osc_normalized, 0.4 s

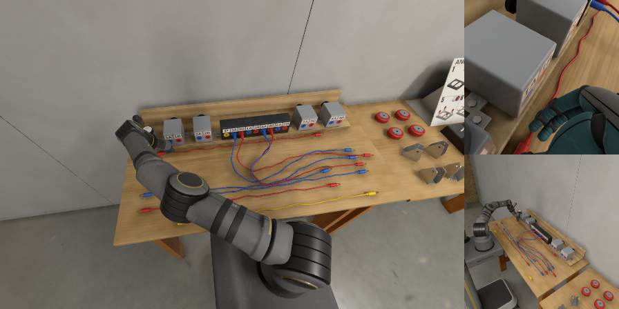R 537 357 895, 37 35 -86, 1 -93 -38, 22, tips 13 22 105, 20 57 106, 5 57 105. Base. Head -9 55. Camera 11 149 1552, 57 -9 -82, -15 -99 0

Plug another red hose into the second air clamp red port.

[0.041, 0.007, -0.085, 0.000, 0.000, 0.000, 0.44, 0.000, 0.000, 0.000, 0.000, 0.000, 0.000, 0.000, 0.000, 0.000, 0.000, 0.000, 0.000, 0.000, 0.000]
